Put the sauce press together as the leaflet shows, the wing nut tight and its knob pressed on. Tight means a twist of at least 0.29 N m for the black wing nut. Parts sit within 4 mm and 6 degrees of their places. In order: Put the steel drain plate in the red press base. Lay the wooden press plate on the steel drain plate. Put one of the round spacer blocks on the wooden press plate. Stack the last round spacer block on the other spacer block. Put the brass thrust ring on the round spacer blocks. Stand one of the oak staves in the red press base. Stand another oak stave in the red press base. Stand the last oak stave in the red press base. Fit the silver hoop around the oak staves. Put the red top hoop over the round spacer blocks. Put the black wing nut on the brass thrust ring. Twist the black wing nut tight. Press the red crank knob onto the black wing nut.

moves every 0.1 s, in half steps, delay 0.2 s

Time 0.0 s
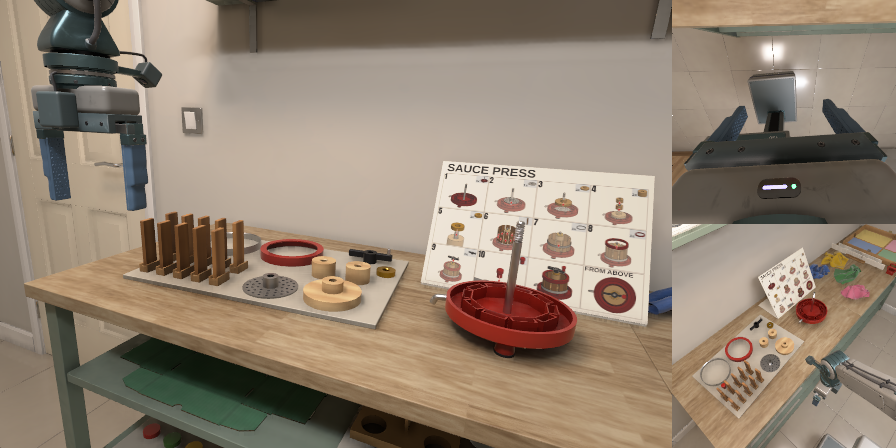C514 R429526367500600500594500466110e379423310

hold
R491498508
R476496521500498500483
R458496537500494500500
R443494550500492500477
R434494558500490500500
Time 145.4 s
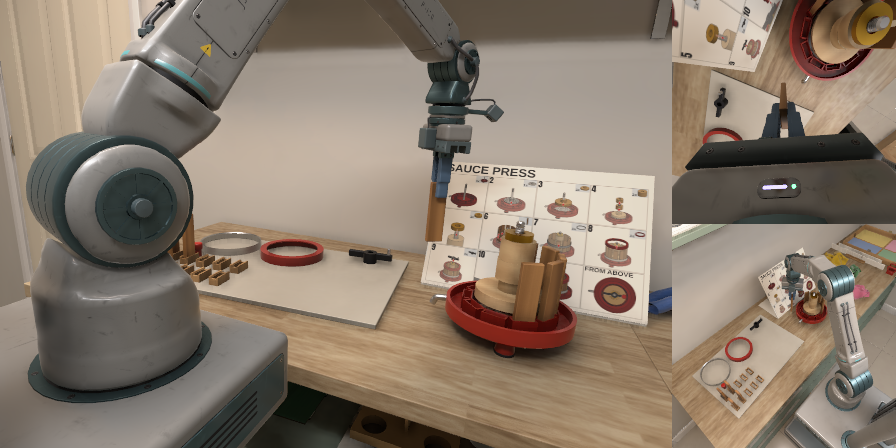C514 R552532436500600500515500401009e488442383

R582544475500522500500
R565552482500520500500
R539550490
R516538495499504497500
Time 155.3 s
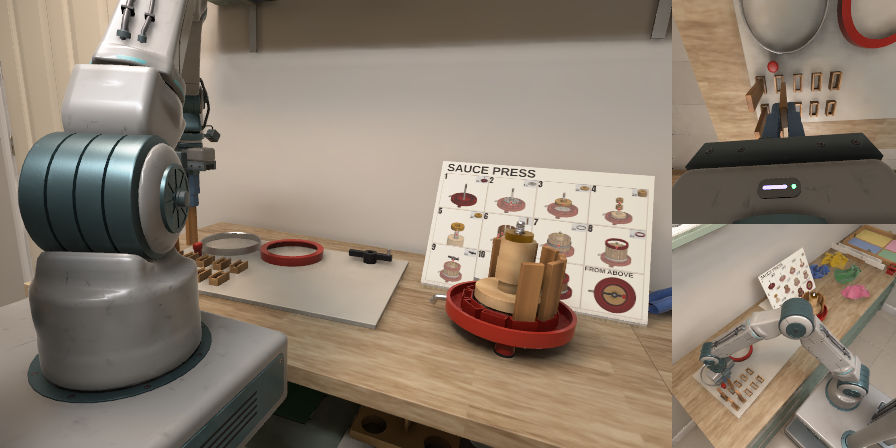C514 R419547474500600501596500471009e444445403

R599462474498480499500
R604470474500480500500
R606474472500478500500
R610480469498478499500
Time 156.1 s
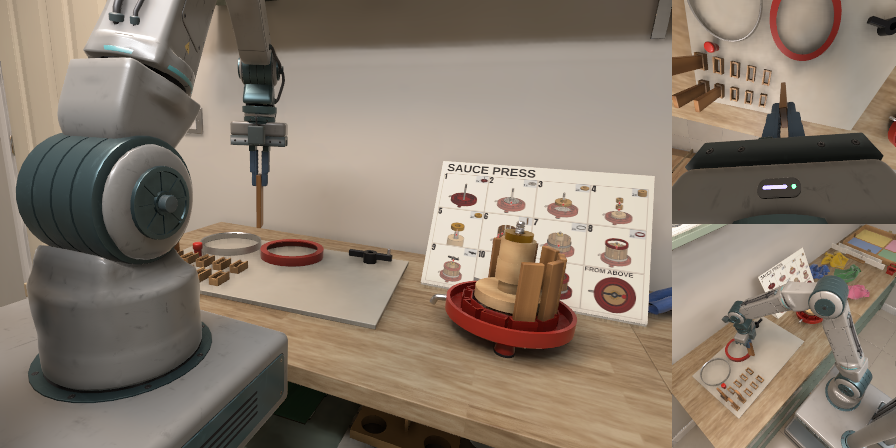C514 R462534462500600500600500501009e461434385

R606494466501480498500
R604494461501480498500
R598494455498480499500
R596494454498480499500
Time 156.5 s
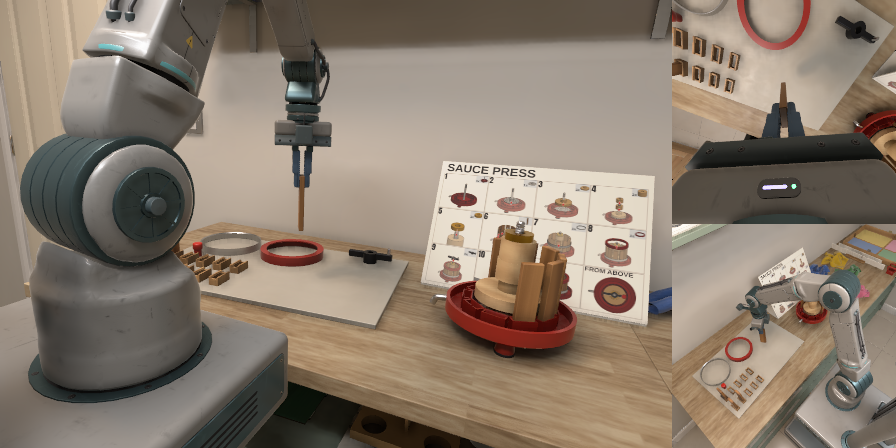C514 R485532455500600501598500517009e467433379

R594494452500478500500
R593492449500478500500
R594492445501480498500
R593490443501480498500
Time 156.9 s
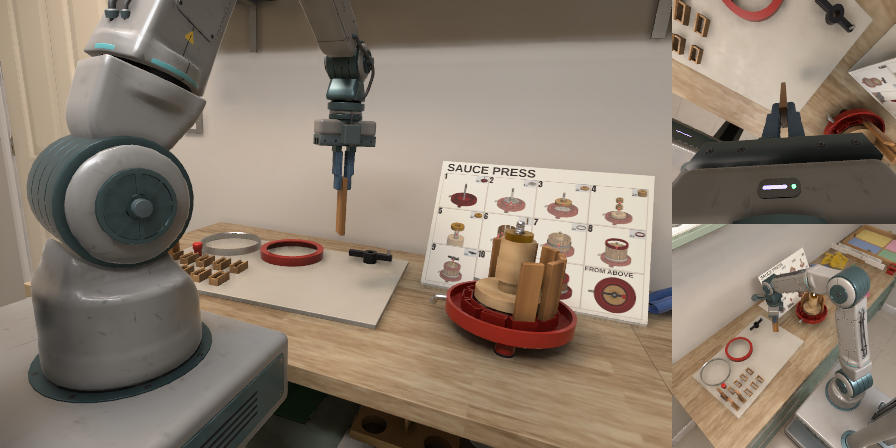C514 R506531444500600500594500533009e473432374

R591488438500480500500
R589490435500480500500
R587496434498478499500e534504475
R589502435498478499500
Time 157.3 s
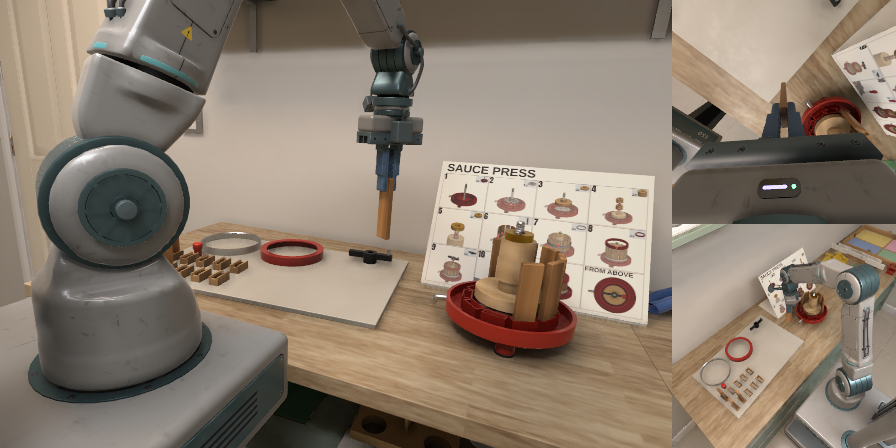C514 R526529431500600501588500547009e478432368

R589506435500480500500
R584514433500480500500
R580522432501480498500
R578528431501480498500
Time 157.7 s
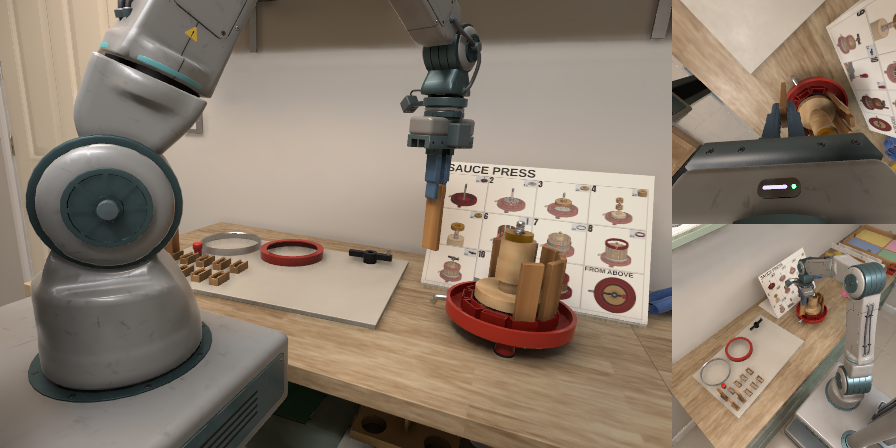C514 R545530417499600500580500560009e486433363

R576532431500480500500
R562542441500480500500
R547552455501484498500
R526550473499490497500
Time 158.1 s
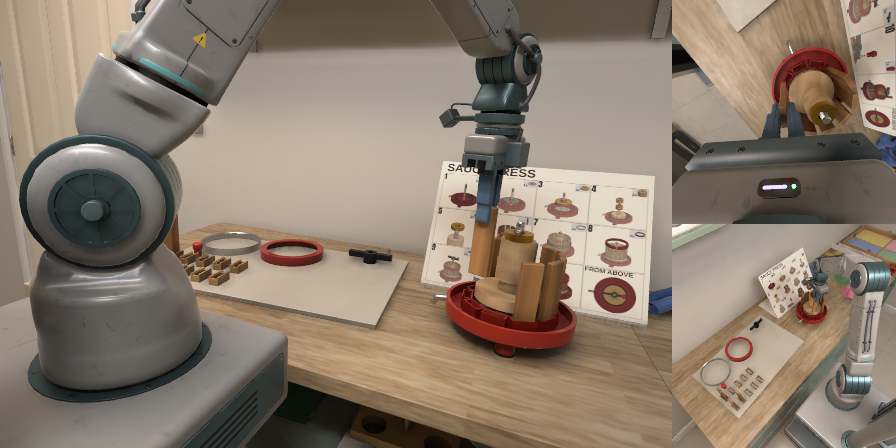C514 R561536402499600501570500572009e495437359

R511540487
R501524496
R498510499
hold
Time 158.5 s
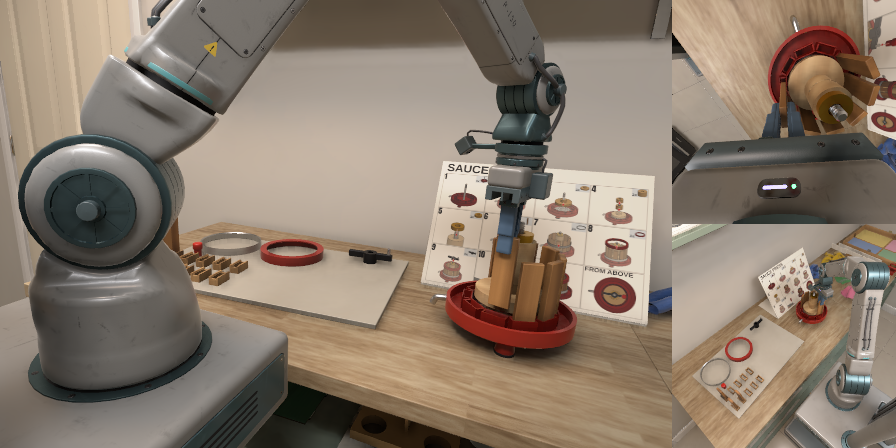C514 R566546397500600500565500576009e502441358

hold
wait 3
R501502503
R501506503
R499510502
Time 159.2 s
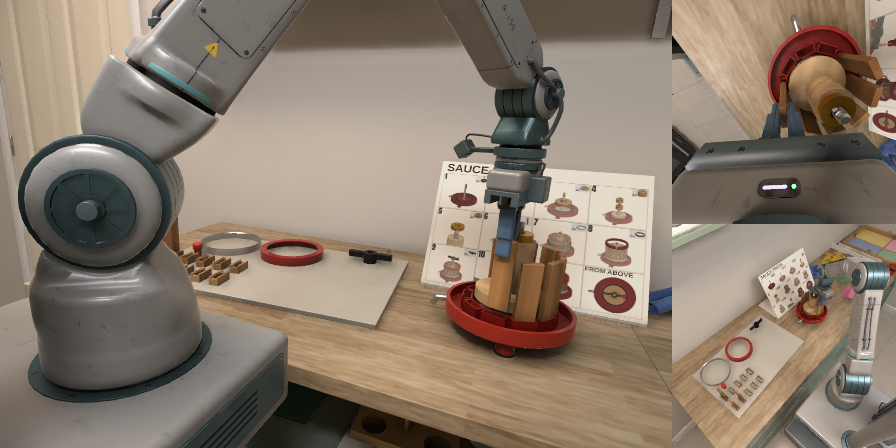C514 R566547397500600500565500576009e502441358

R499512502
R500512500
R500510500
R498510499
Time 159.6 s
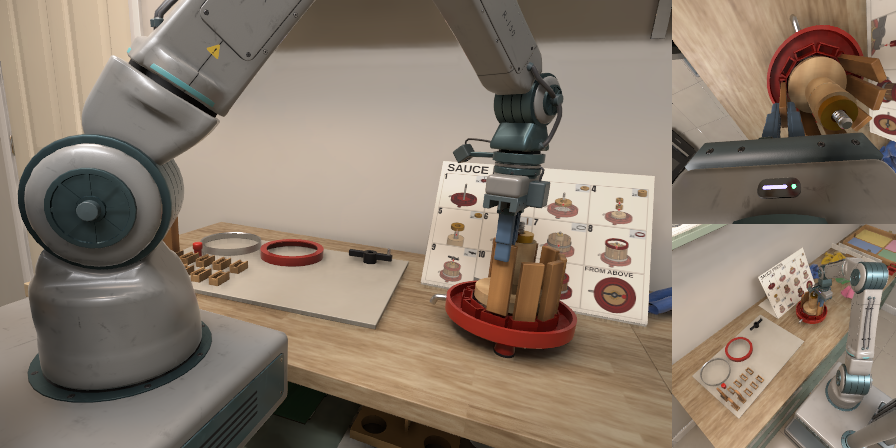C514 R566549398500600500565500576009e503442359

R499514497
R502500501500500500500
R501500498
hold
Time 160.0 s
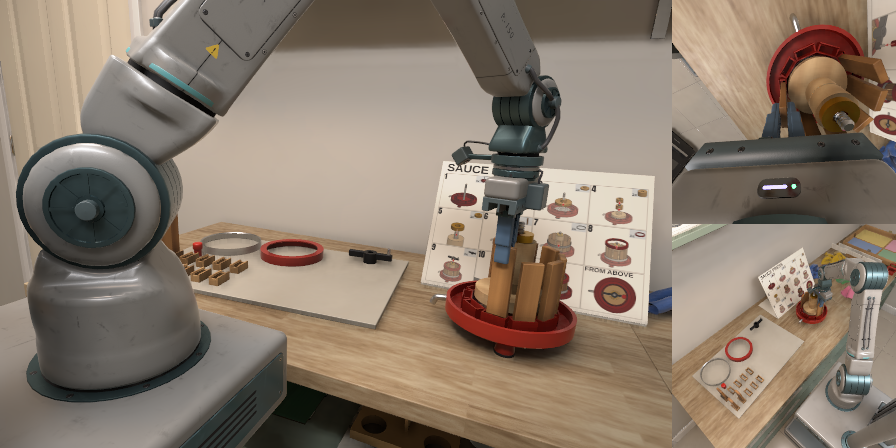C514 R566549398501600500565499576009e503442359

hold
hold
hold
R498492499501500503500
R497486501
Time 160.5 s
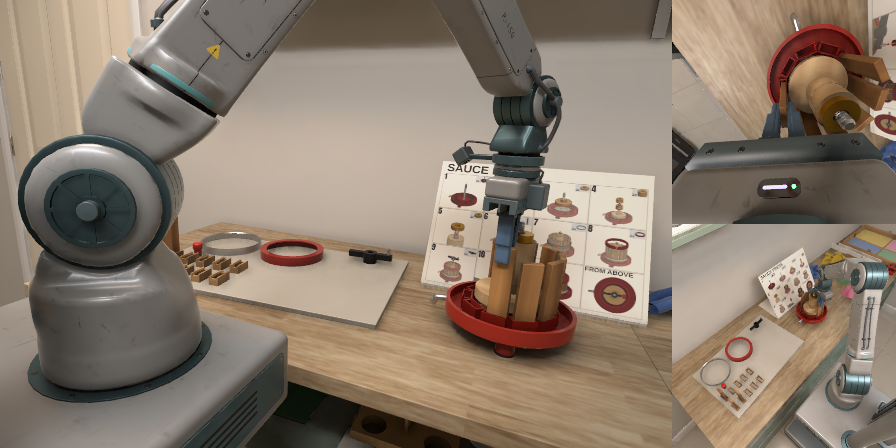C514 R566549397501600500565499576009e503442359

hold
R500496500
hold
hold
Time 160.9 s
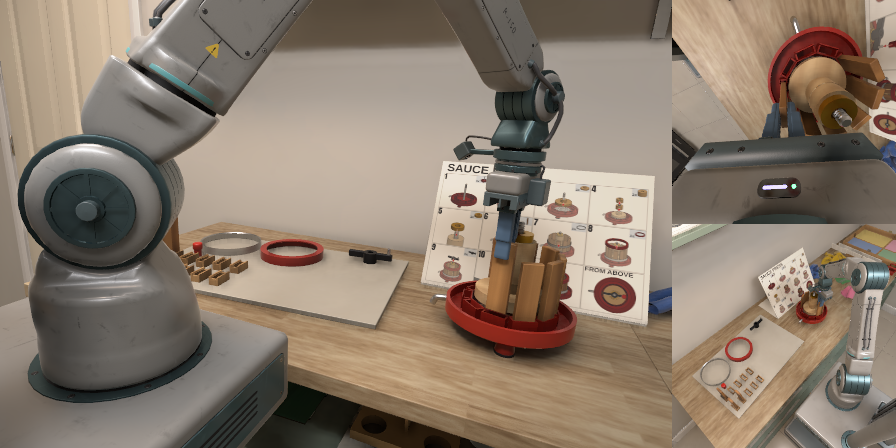C514 R566547398500600501565500576009e503442358

hold
R500502500
R500506500
R500510500
R499510502
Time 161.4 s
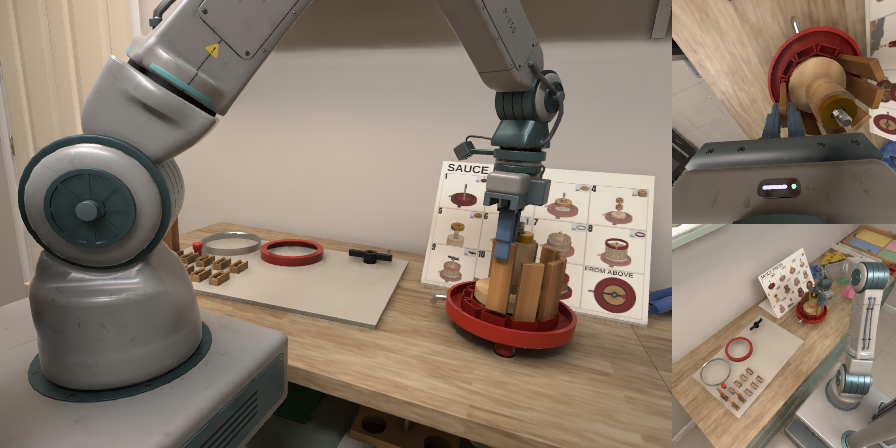C514 R566548397500600501565500576009e503442358

R499510502
R500510500
R500510500
R500510500
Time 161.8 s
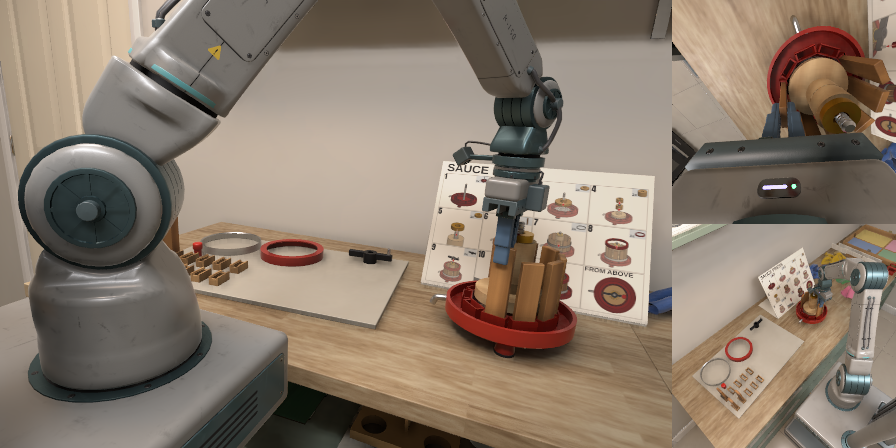C514 R566550398500600501565500576009e504443358

R502510501
R500510500
R500510500
R500510500
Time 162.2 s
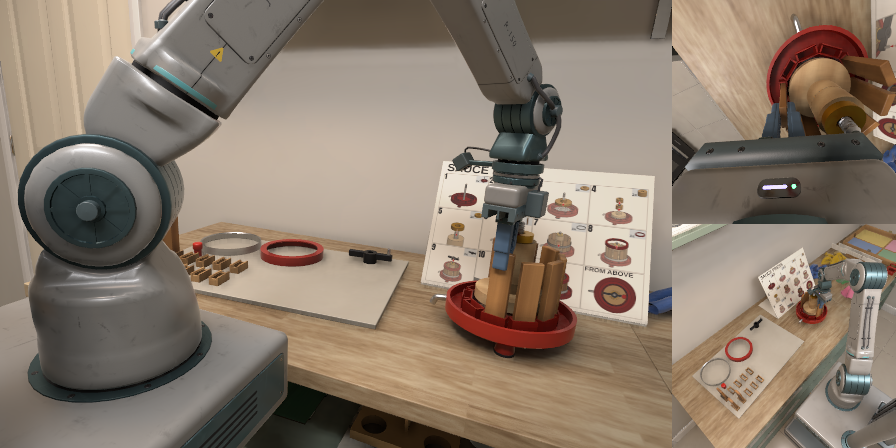C514 R566552398499600500565500576009e505443359

R500510500
R499510502
R499508502
hold
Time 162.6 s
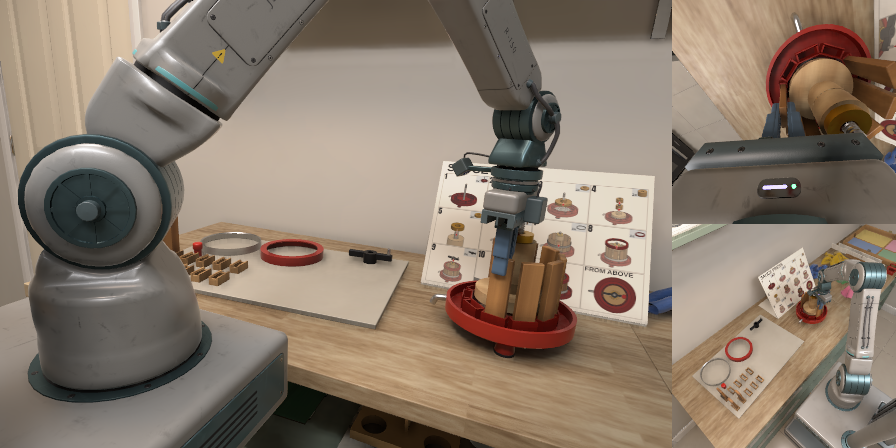C514 R566554398500600501565500576009e506444359

hold
R500500500500500500500
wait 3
R500500500500500500515
R500500500500500500511
hold
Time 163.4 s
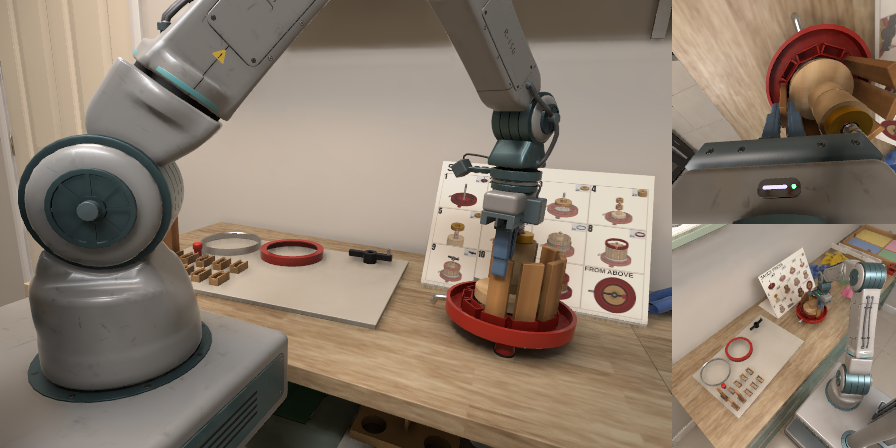C514 R566554398500600500565500576009e506444359

hold
R500492500
R500472500
R496452501
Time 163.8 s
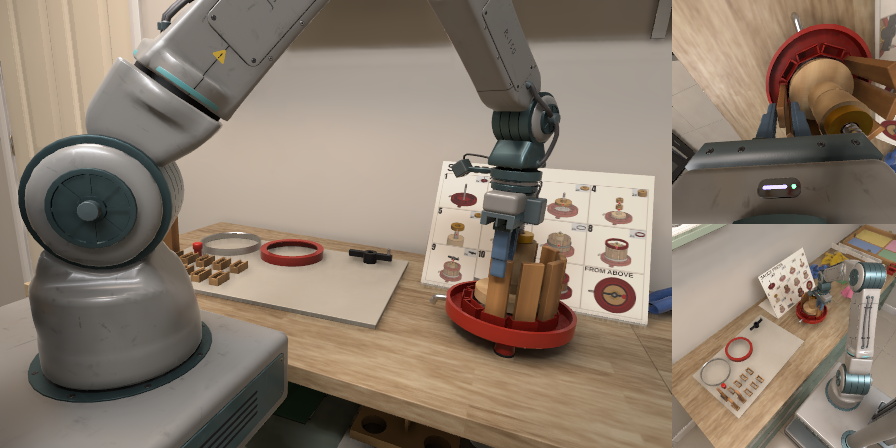C514 R566554398500600500565500576020e506444359

R490440505500504500500
R480438516500508500500
R461440535500514500500
R442446554500518500500
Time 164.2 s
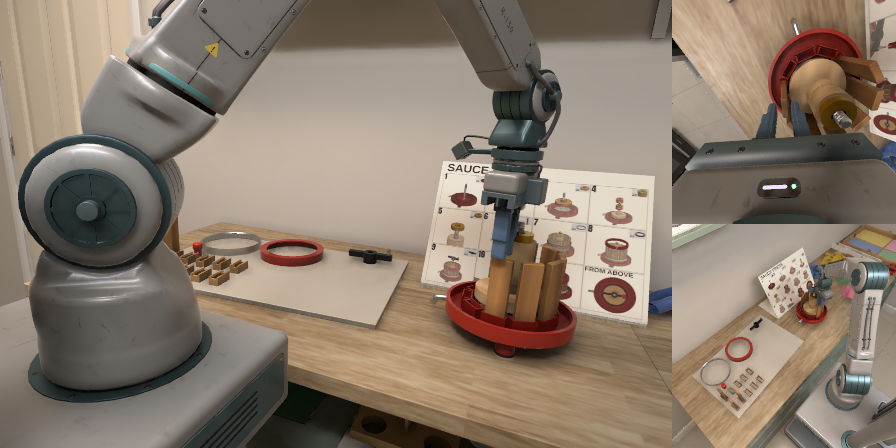C514 R565546398500600500566500575020e501441358

R427456566500520500500
R419468572500522500504
R416480575500522500500
R414488572499520502500
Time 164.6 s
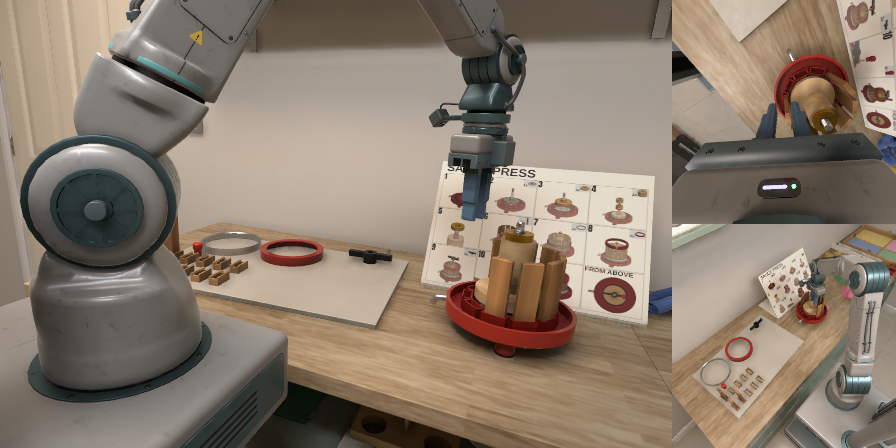C514 R553534409500600501575499567020e491435361

R413490570499520502500
R411492569500522500500
R407494568500522500500
R406496565500520500500
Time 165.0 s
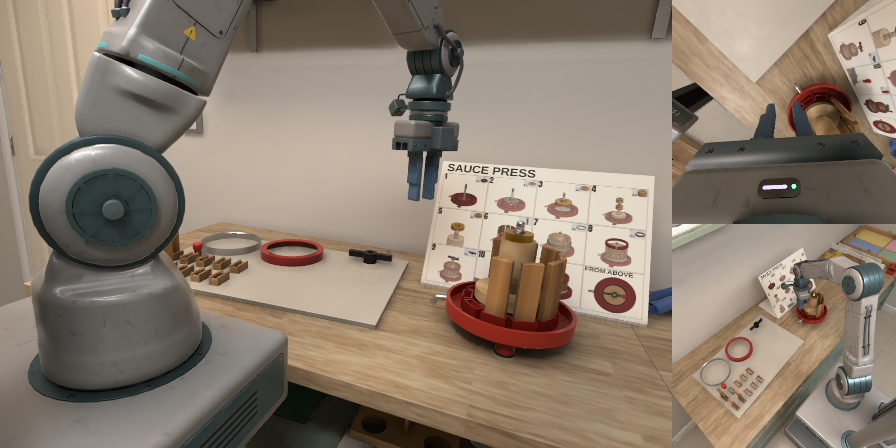C514 R535531424500600500584500554024e482432366

R409502562499520502500
R408504560501520503504
R404504554502522501500
R399502548500522500500
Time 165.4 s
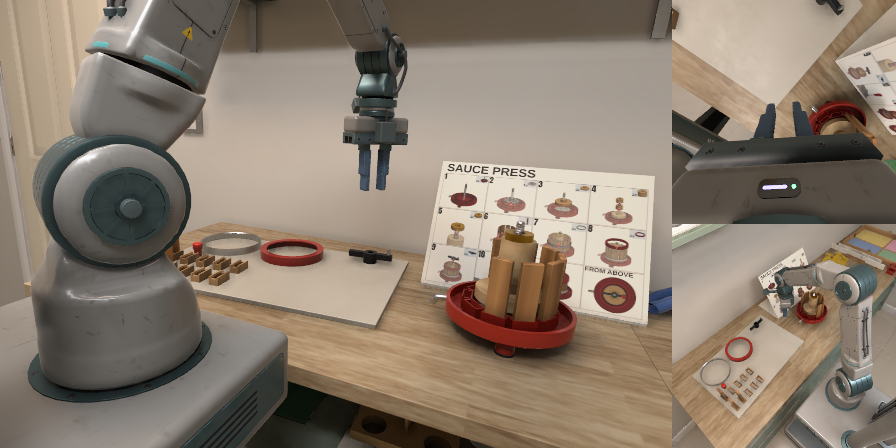C514 R515530439500600500592500540024e476431371

R399500544500520500500
R399500542500520500500
R395500536500522500500
R390502533502522501500
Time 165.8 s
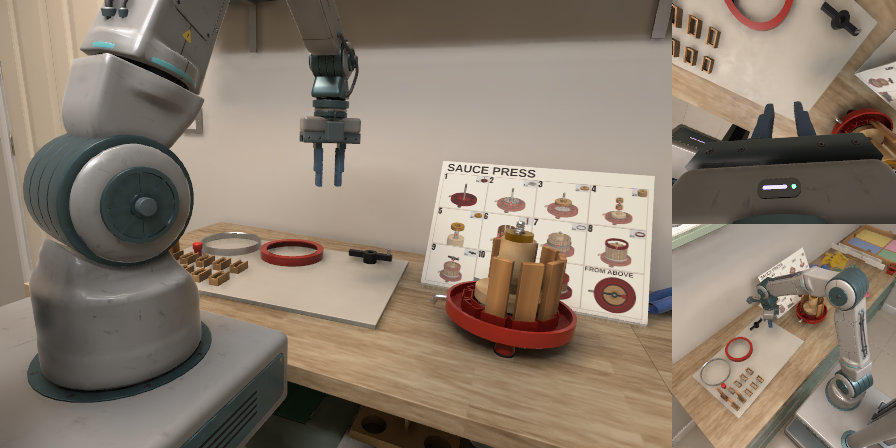C514 R494530450500600500597500525028e469431375

R389500528502520501500
R391498524499520502500
R390500520499522502500
R389506515500522500500
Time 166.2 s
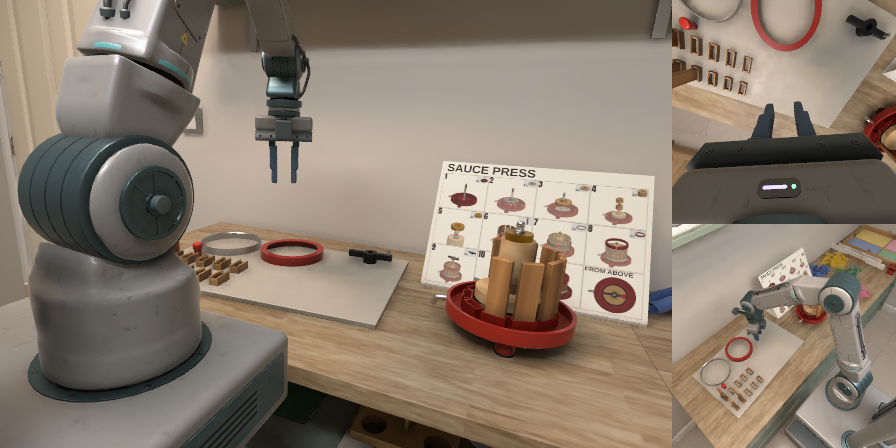C514 R470531457501600501600499509028e462431379

R387512509500520500500
R387516504502520501500
R389520498502520501500
R388526494499522502500
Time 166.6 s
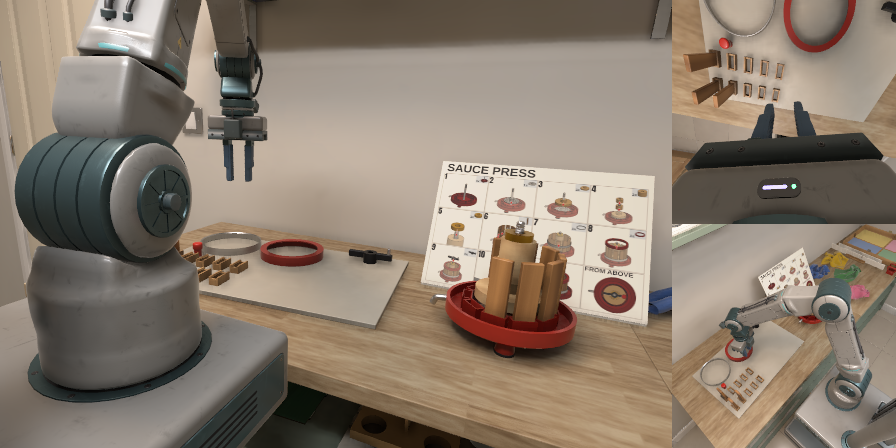C514 R446532460501600500600499493028e455432383

R390534495499522502500
R402544497500520500500
R418554493500518500500
R439556494502516501500
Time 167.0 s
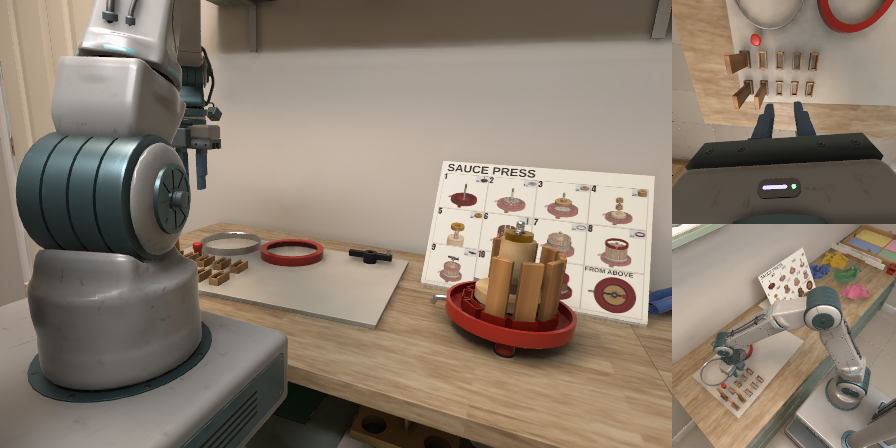C514 R422537460500600500597500477028e447434388

R468550495
R490536499499502502500
R500518500
R502506501
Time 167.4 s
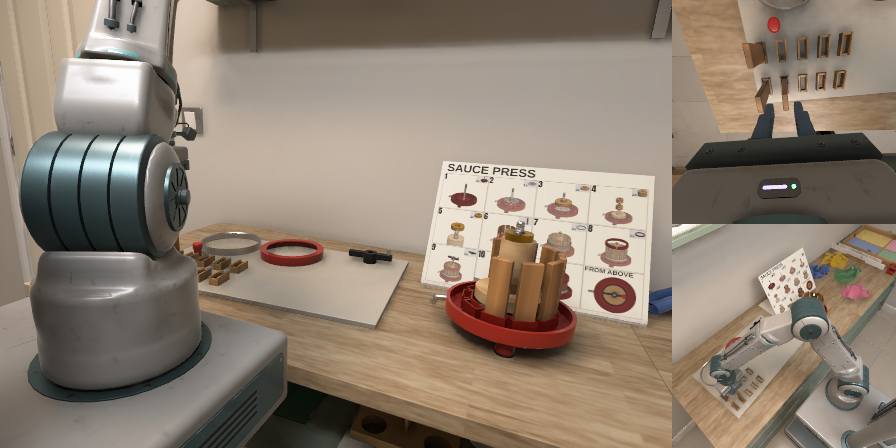C514 R408549459501600500594499467028e440439394

hold
hold
hold
hold
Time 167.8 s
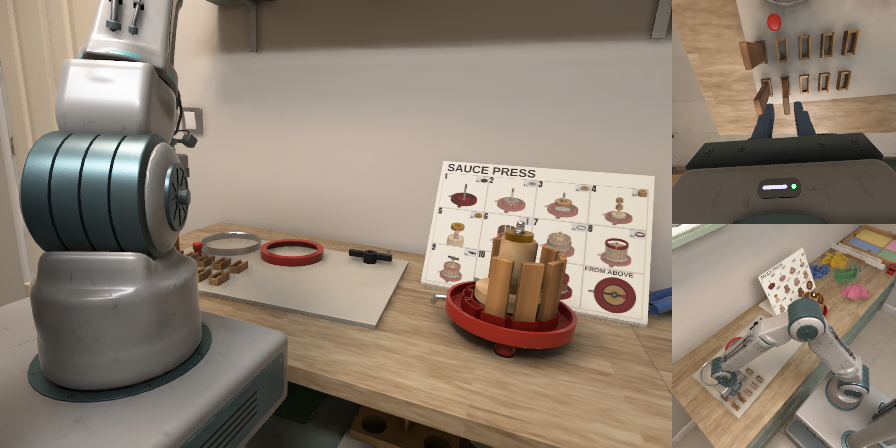C514 R408552459500600500594500467028e440440396

hold
R501512496
R504526495e505506510
R504532495e503510516
R503532497e499510515
R501530498e497510514
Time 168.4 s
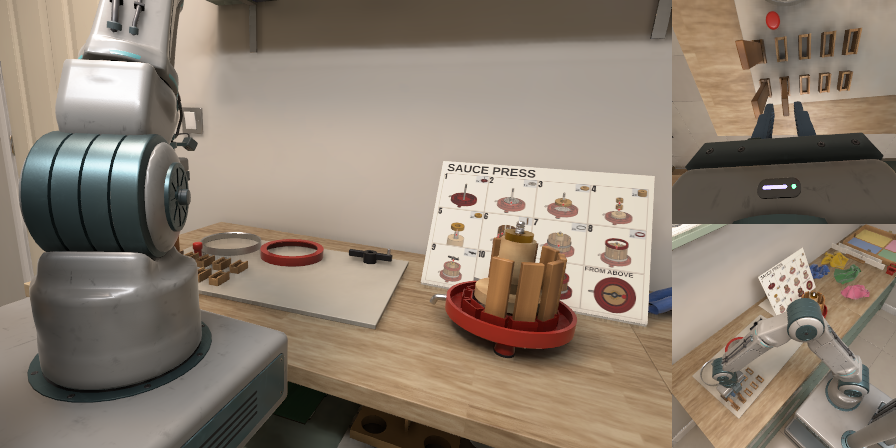C514 R409554458500600500594500467028e440440397

R501526498
R501516498
hold
hold
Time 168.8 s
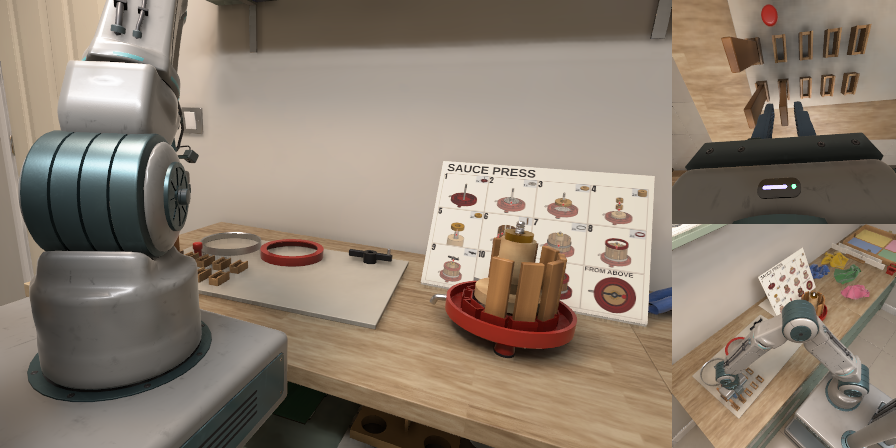C514 R409561457500600500594500467028e440443400

R500498500500500500472
hold
hold
hold
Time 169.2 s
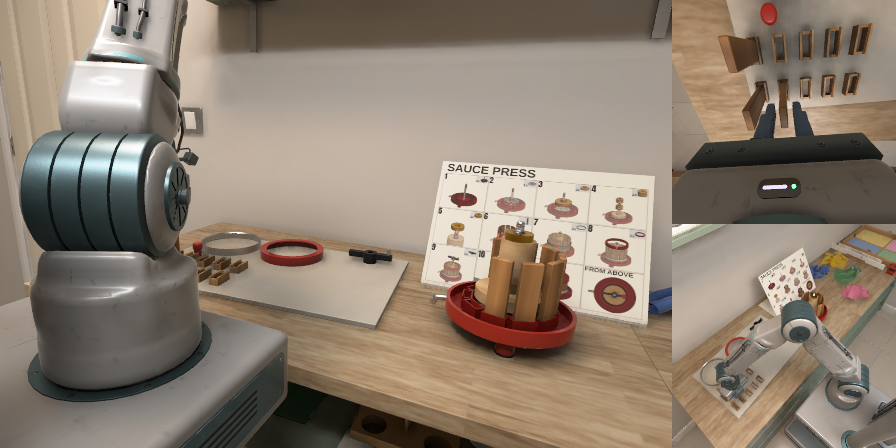C514 R409561457500600500594500467009e440443401

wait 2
R502476501
R506452502
R516440501500502500500
R532440500500506500500
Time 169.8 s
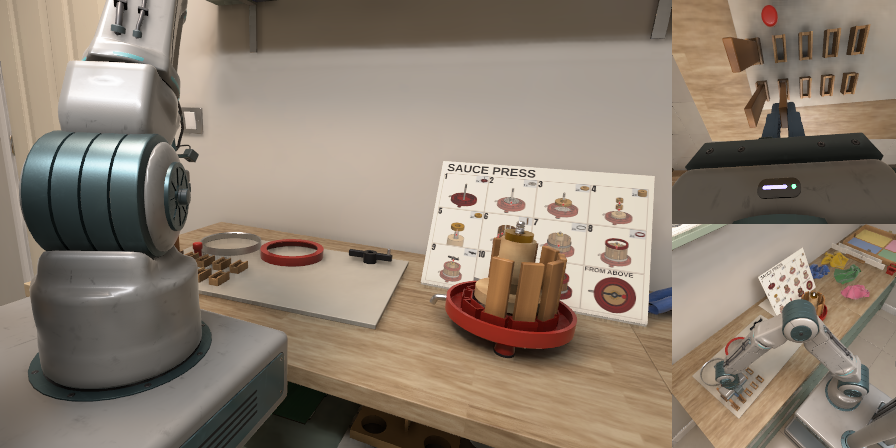C514 R409558458500600500594500467009e440442400

R556440502500510500500
R580442506500512500500
R594452509500512500500
R601464509500512500500
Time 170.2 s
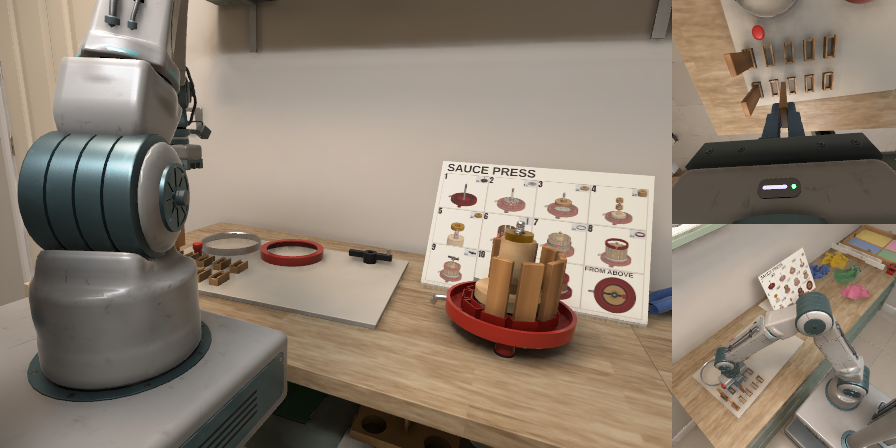C514 R418545458500600500592500462009e444437392

R605472508500514500500
R608474505500514500500
R611478502500512500500
R614484498501512498500
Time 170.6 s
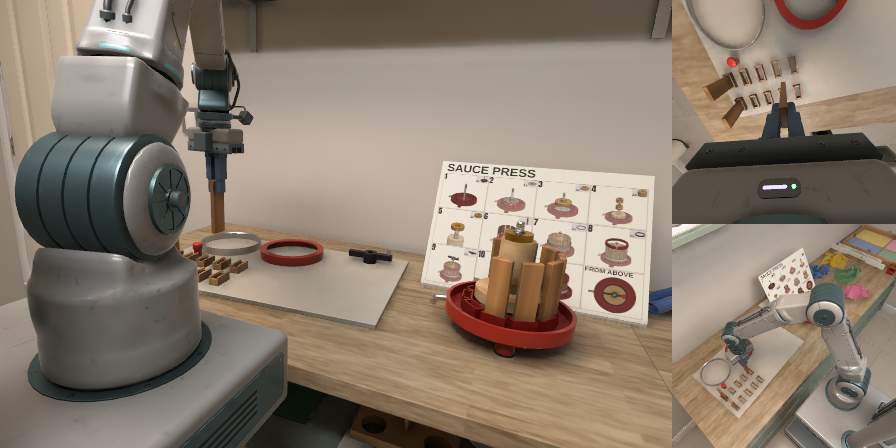C514 R440537460500600500588501453009e451433386

R613490491499512497500
R608492486498512499500
R608492481500512500500
R609492478500514500500
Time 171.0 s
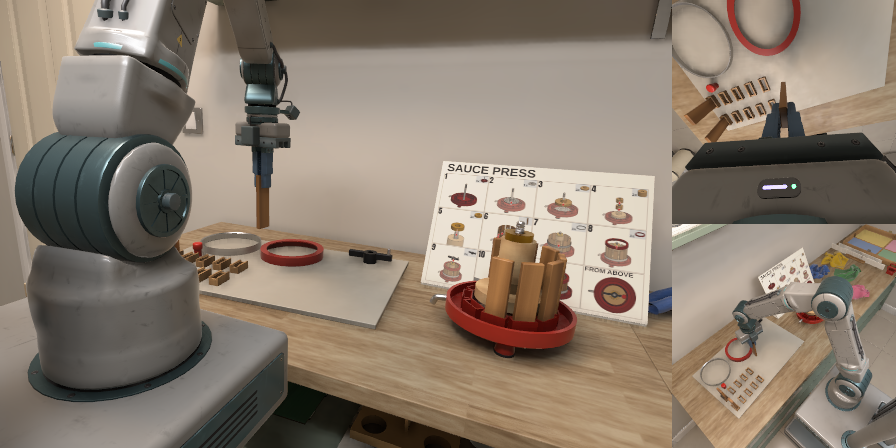C514 R465534459500600500584500445009e458432382

R609494471500514500500
R608498469500512500500
R606498466501512498500
R606498466501512498500
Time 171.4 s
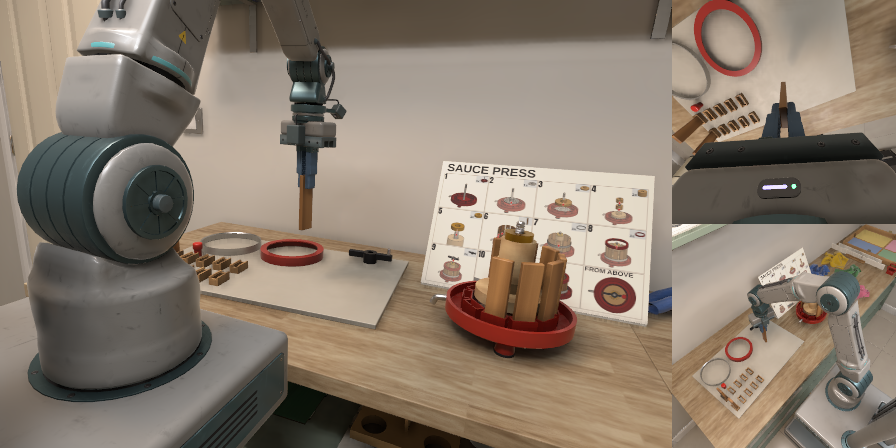C514 R488533453500600500578500437009e464432380

R607494464500512500500
R607492464500512500500
R608494462498514499500
R606498462498514499500
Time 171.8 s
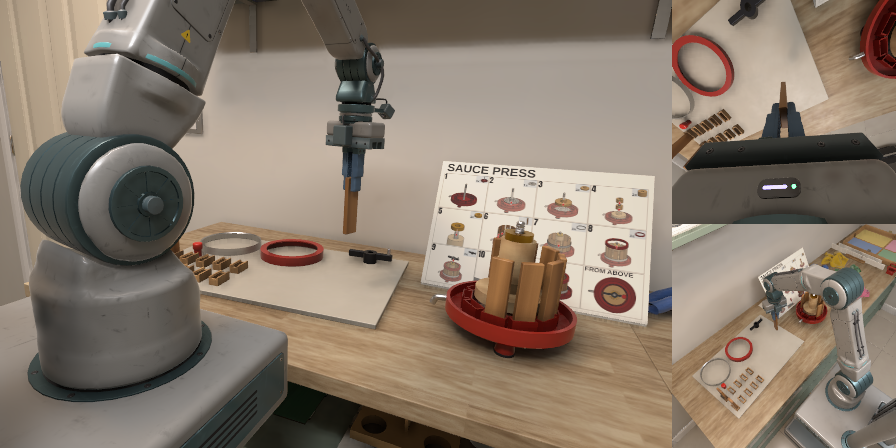C514 R511532446500600500572501431009e471433378

R608500462501512498500
R610502463501512498500
R606506462500512500500e555524500
R599514464500512500500
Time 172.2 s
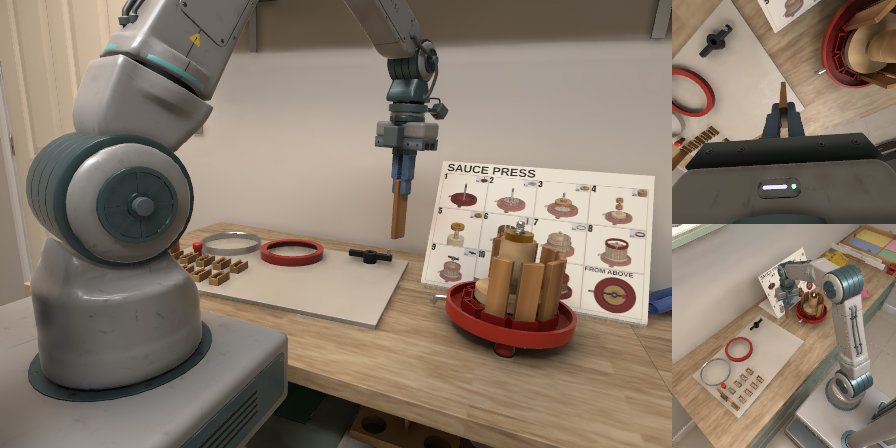C514 R534531437500600500565500424009e479435378

R599526464500514500500
R594536464501514498500
R582548469501512498500
R564552473500510500500
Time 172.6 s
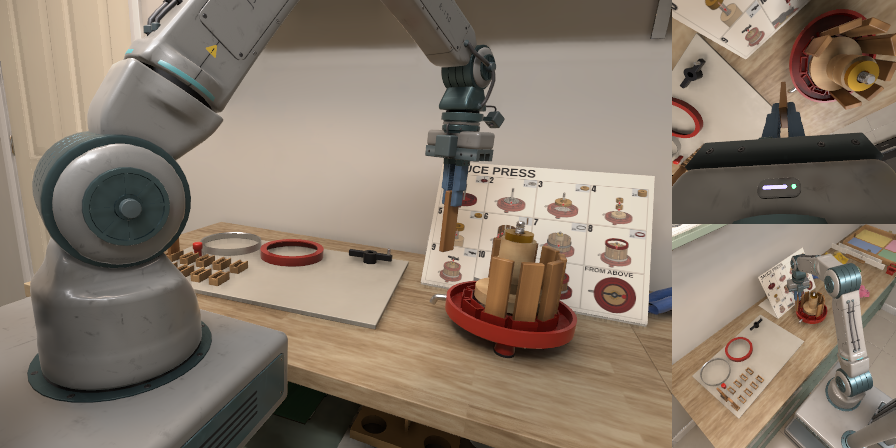C514 R556535429500600500557500418009e491441379

R537546483
R517536493501502498500
R504522499
R500508500
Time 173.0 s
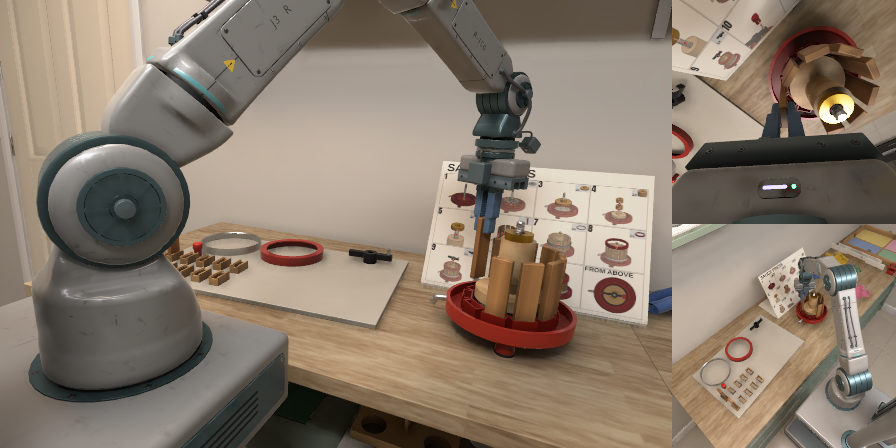C514 R568546425500600500552500415009e502449380

hold
hold
hold
hold
hold
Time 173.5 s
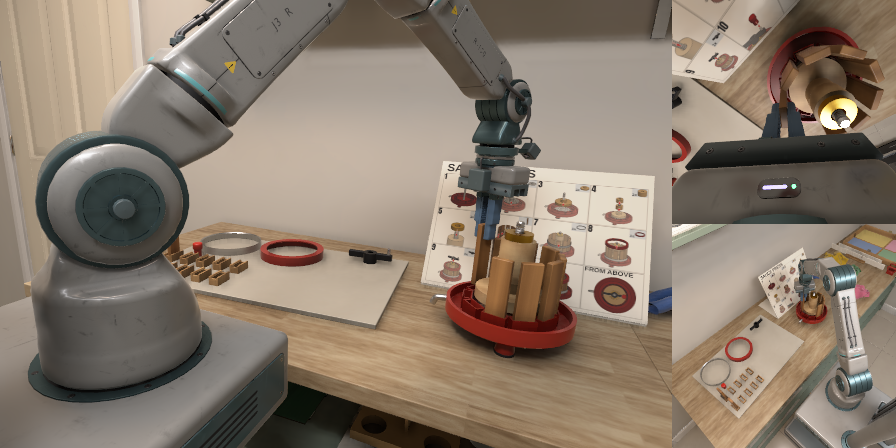C514 R568548425500600500552500415009e502450381

R500502500
R499508502
R497512501
R497512501
R500510500
R500512500
